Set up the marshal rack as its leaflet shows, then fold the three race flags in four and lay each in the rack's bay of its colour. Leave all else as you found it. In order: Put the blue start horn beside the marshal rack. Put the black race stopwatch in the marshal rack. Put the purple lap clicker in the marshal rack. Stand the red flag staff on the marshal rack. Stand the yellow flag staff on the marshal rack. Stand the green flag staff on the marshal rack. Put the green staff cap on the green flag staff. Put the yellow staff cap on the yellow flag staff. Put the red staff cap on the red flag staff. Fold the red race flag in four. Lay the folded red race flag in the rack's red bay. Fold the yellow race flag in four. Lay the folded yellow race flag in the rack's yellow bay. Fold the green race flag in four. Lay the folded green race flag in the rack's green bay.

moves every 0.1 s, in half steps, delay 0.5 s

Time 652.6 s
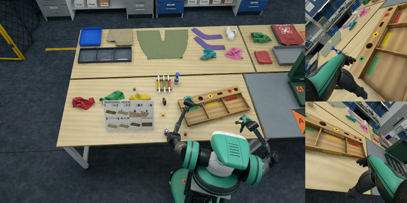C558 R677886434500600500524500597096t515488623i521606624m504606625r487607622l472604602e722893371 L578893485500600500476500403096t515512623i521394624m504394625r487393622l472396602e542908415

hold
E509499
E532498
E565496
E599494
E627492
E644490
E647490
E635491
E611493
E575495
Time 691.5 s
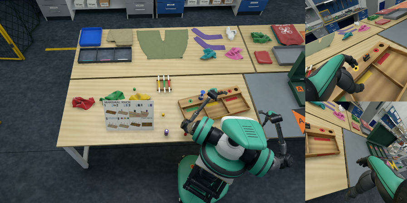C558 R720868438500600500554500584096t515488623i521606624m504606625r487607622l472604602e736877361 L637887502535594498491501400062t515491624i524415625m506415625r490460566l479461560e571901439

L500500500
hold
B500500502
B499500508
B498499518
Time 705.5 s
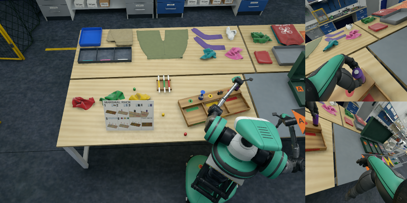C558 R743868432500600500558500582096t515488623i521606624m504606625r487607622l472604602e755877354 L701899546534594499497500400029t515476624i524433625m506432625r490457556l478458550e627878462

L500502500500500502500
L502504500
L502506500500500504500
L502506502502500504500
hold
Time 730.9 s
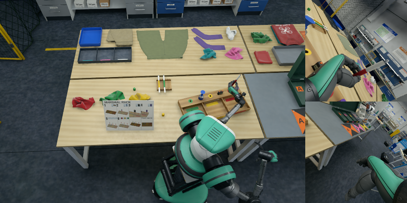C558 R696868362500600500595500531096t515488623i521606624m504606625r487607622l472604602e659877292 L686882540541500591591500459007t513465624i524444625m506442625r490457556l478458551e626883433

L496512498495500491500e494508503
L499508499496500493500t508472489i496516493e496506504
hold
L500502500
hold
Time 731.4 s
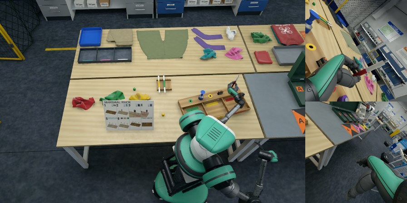C558 R696868362500600500595500531096t515488623i521606624m504606625r487607622l472604602e659877292 L685886540541499591591491459007t513465624i524444625m506442625r490457556l478458551e625884433

hold
L497500500501500501500
L497500500503500503500e491506508
L497502500505500506500e489510512
L497502500505500506500e488510514
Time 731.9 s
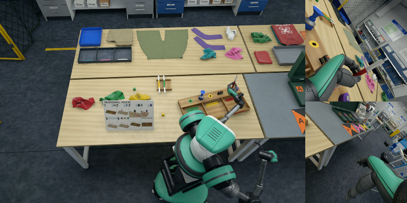C558 R696868362500600500595500531096t515488623i521606624m504606625r487607622l472604602e660877292 L685888540541500591590486460008t515466625i524444625m505442625r490457556l478458551e624885434

L499504499505500506500e490510509
L497498500505500506500e491506511
L499502499504500504500e491506511
L500500500e492504510
L499502501501500501500
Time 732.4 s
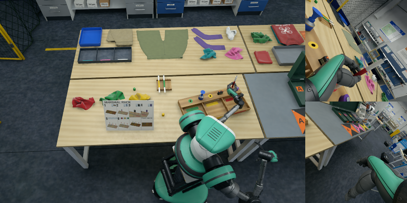C558 R696868362500600500595500531096t515488623i521606624m504606625r487607622l472604602e659877292 L685888540541499591591490459008t515466625i524444625m505443625r490457556l478458551e623886435

hold
hold
hold
L501500499501500501500
hold
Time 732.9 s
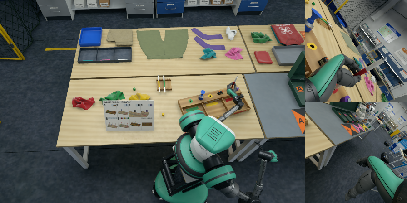C558 R696868361500600500595500531096t515488623i521606624m504606625r487607622l472604602e659877292 L684889540541497591591494459008t515466625i524444625m505443625r490457556l478458551e621888438

L501502501501500501500t505472488i496518492e494502511
L501504501e492504515
L499506501e494502511
L500506500
L499506499m500508496
L500510500
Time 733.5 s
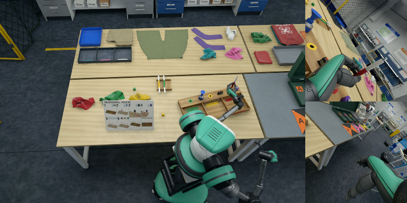C558 R696868361500600500595500531096t515488623i521606624m504606625r487607622l472604602e660877293 L684889540541497591591495459008t515466625i524444625m505443625r490457556l478458551e621888438

L500514500
L501518501
Lt502473488
Lt498473488i500519491
Lt497474489
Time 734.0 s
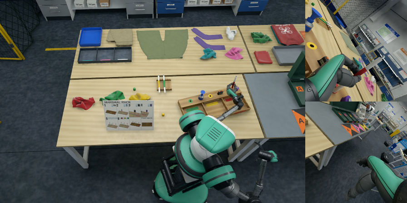C558 R696868361500600500595500531096t515488623i521606624m504606625r487607622l472604602e659877292 L684890540541496591591496459007t515466625i520443626m505443625r490457556l478458551e620888441

hold
Lt496475490i498518492
L500506500
L500502500t494474489
L499496501t494473488i495514494m500507497
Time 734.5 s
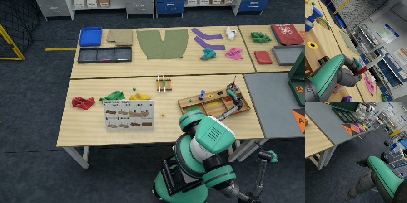C558 R696868361500600500595500531096t515488623i521606624m504606625r487607622l472604602e659877292 L684891540541496591591496459006t519464624i521443626m505444624r490457556l478458551e620888441

L499488501
L497486500
L499488499
L500490500t502475489m500513494
L500492500t506476490m499515493
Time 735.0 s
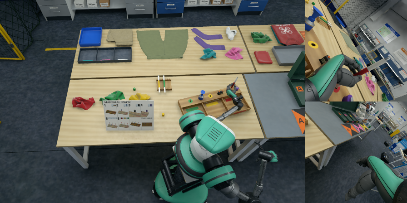C558 R696868361500600500595500531096t515488623i521606624m504606625r487607622l472604602e659877292 L685892540541497591591496459006t518466625i526447625m505444624r490457556l478458551e620888441

L500494500
Lt508476490m498516492
L500498500
hold
hold
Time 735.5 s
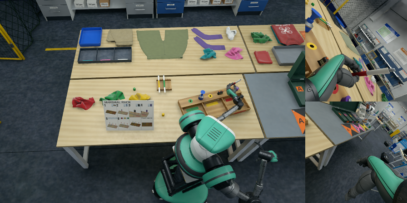C558 R696868362500600500595500531096t515488623i521606624m504606625r487607622l472604602e659877292 L684890540541497591591496459005t509463623i525448624m507439626r490457556l478458551e620888440

Lt506481493i497509496m500510496
Lt502493498i499503499m500503499
L500496500t499500500i500499500m500499500
Lt499501500m500499500
hold
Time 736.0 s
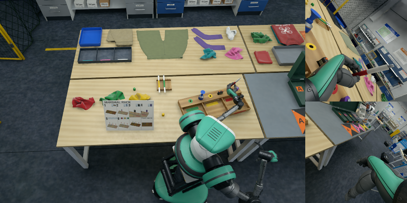C558 R696868362500600500595500531096t515488623i521606624m504606625r487607622l472604602e659877292 L685889540541497591591496459005t512464624i525447624m505441625r490457556l478458551e620888440

hold
hold
Lt500498499
hold
Lt501497499
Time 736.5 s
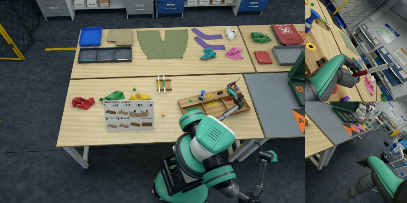C558 R696868362500600500595500531096t515488623i521606624m504606625r487607622l472604602e659877292 L685888540541497591591496459009t511466624i525446625m505439626r490457556l478458551e620888440

Li500501499m500501499
hold
hold
L499498499499500499500t504496499i498500500m501502499r500503510l501503509
L499500499496500496500t504492498i498502500m501504498r500502508l501503507e496504501
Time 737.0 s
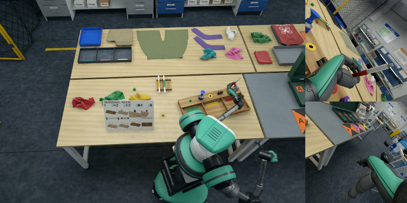C558 R696868362500600500595500531096t515488623i521606624m504606625r487607622l472604602e659877292 L685888540541497591591496459009t511467624i525446625m505439626r490457556l478458551e620888440

L499500499492500491500t504487497i498504499m500506498r500501503l501501503e497504503
L500500500491500490500t502486496i498507498m500506498r500500497l501499498e499502501
L500500500491500490500t502488496r500500497e501498499
L500502500491500490500t501490497i498506498m500505498r500499497l500500498
L500502500492500488500t501493498i499505499m500504499l500500498
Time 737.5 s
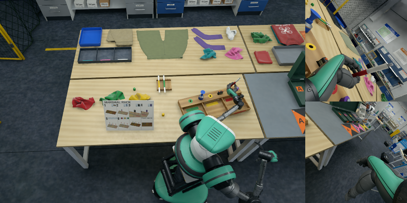C558 R696868362500600500595500531096t515488623i521606624m504606625r487607622l472604602e659877292 L685888540541497591591495459009t512466624i525445624m506440625r490458558l478459552e620888440

L500502500492500488500t501495499i499504499m500503499r500499497l500500498
L499500499491500490500t501496499i500503499m500502499l500499498e497502503
L497498500492500491500t500497499i500502499m500501499r500499499e494504505
L499500501495500494500t501497499r500500501l500500501
L500500500496500496500t501498499i499501499m499500500r500500502
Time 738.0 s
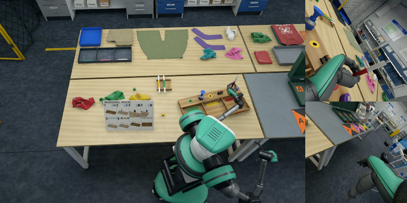C558 R696868362500600500595500531096t515488623i521606624m504606625r487607622l472604602e660877293 L685889540541500591590485460007t513464624i524444625m506441625r490459560l479460555e620888440

Lm500501500r500501503l500501503
Lt501496499i499503499
Lt501493498i499505499m500503499r499500500l501500500
Lt501490497i499506498m499504498r500499498l501499498
hold
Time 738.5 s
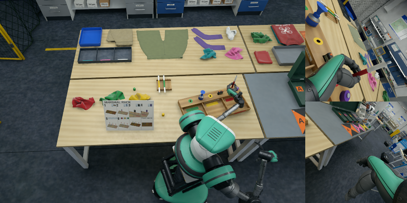C558 R696868362500600500595500531096t515488623i521606624m504606625r487607622l472604602e659877292 L684889540541503591589475461008t512466624i524444625m507440625r490458558l478459552e619889440

Lt501492498i499504498m500503499r500499497l500499498
Ll500499498
Lr500499498
hold
hold
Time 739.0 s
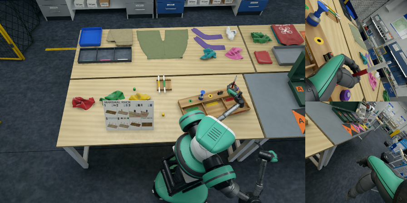C558 R696868362500600500595500531096t515488623i521606624m504606625r487607622l472604602e659877292 L684889540541503591588473462008t512465623i523445625m506440625r490459560l479460554e620888440

Lt501494498
Li500503499
hold
hold
hold
hold
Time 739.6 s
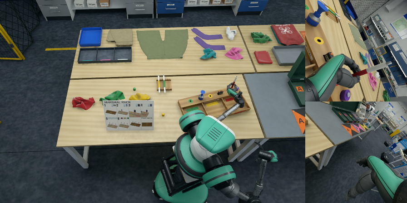C558 R696868362500600500595500531096t515488623i521606624m504606625r487607622l472604602e659877292 L684889540541504591588473462007t511465624i523445625m506440625r490457556l478458551e620888440

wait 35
L500500500501500501500
L500500500504500502500
L499500501506500503500
hold
L499498501503500503500
L500498500503500503500
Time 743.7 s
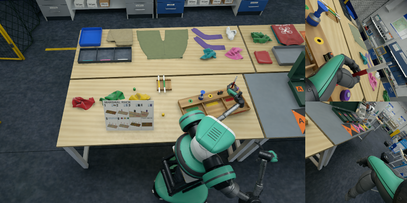C558 R696868362500600500595500531096t515488623i521606624m504606625r487607622l472604602e659877292 L685889540541503591588473462008t511465623i524445625m506440625r490457556l478458551e620888440

L500500500
hold
hold
hold
hold
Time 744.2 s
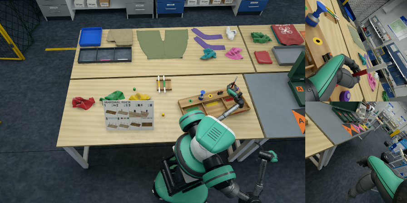C558 R696868362500600500595500531096t515488623i521606624m504606625r487607622l472604602e659877292 L684889540541502591589477461008t511465623i524445625m506440625r490457556l478458551e619889441

L501500501
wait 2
L500502500
L500504500
L500504500
L500504500
L500506500
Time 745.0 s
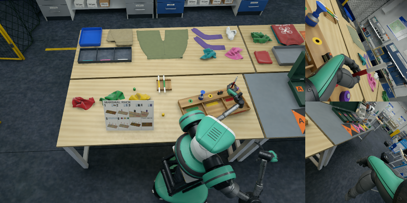C558 R696868362500600500595500531096t515488623i521606624m504606625r487607622l472604602e659877292 L685890540541501591589477461008t511465623i524445625m506440625r490457556l478458551e619888441

L500506500
hold
hold
hold
L499504499
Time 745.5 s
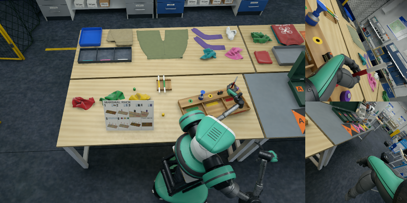C558 R696868362500600500595500531096t515488623i521606624m504606625r487607622l472604602e659877292 L685891540541501591589477461008t511465623i524445625m506440625r490457556l478458551e619888441

L499510499
L499516499
L499518499
L500520500
L500518500
L500514500
L499512499
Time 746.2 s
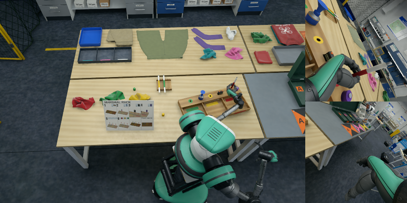C558 R696868361500600500595500531096t515488623i521606624m504606625r487607622l472604602e659877292 L685893540541501591589477461008t511465623i524445625m506440625r490457556l478458551e619888441

L499506499
hold
hold
L500504500
L500508500
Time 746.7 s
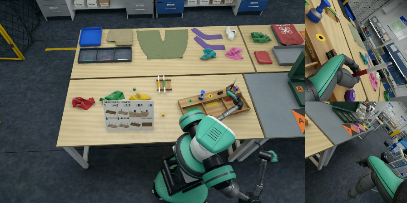C558 R696868362500600500595500531096t515488623i521606624m504606625r487607622l472604602e659877292 L685897540541501591589477461008t511465623i524445625m506440625r490457556l478458551e619888442

L500510500
L500510500
L499508501
L499508501
L499508501
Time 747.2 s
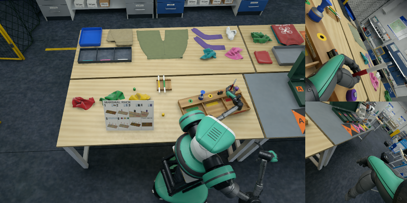C558 R696868361500600500595500531096t515488623i521606624m504606625r487607622l472604602e659877292 L685899540541501591589477461008t511465623i524445625m506440625r490457556l478458551e619888442

L500508500
hold
hold
L499502499500500500500
hold
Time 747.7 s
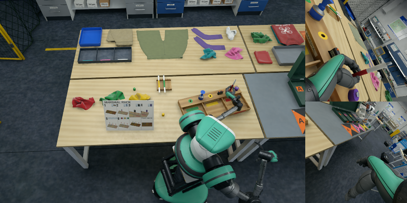C558 R696868362500600500595500531096t515488623i521606624m504606625r487607622l472604602e659877292 L685901540541501591589477461008t511465623i524445625m506440625r490457556l478458551e619888443

L500502500
hold
hold
L500504500
L500506500
hold
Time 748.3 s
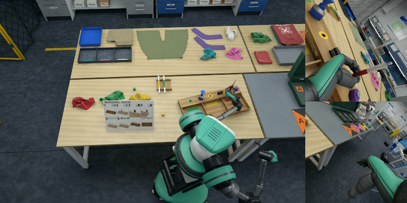C558 R696868361500600500595500531096t515488623i521606624m504606625r487607622l472604602e659877292 L685902540541501591589477461008t512465623i524445625m506440625r490457556l478458551e619888443

L500506500
L500506500
L499506501
L499506501
hold
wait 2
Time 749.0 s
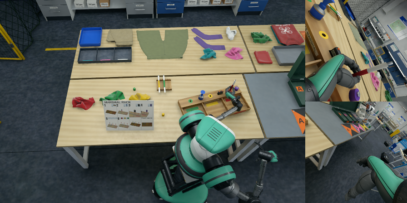C558 R696868361500600500595500531096t515488623i521606624m504606625r487607622l472604602e659877292 L685902540541501591589477460008t513465624i524445625m506440625r490457556l478458551e619888443

L500502500
L500498500
L499496499
L499494499
L500492497
L501492499
L500494500
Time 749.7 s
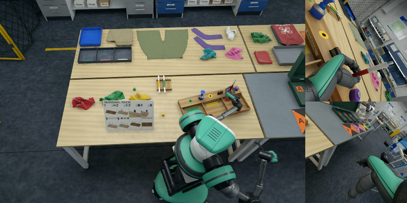C558 R696868361500600500595500531096t515488623i521606624m504606625r487607622l472604602e659877292 L685903540541501591589477460008t513465624i524445625m506440625r490457556l478458551e619888443

L499494501
hold
hold
hold
L501506499
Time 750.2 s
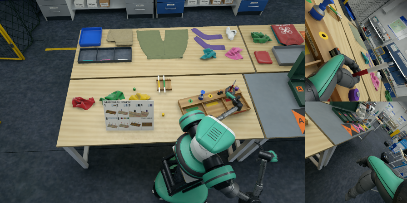C558 R696868361500600500595500531096t515488623i521606624m504606625r487607622l472604602e659877292 L685901540541501591589477461008t512465623i524445625m506440625r490457556l478458551e619888442

L499510499t500495499
L499508499t500498500i500501500m500501500
Lt500501500i500499500m500499500
L500500500t500501500i500498500m500498500
Lt500502500i500498500m500498500
Lt500502500i500497500m500497500
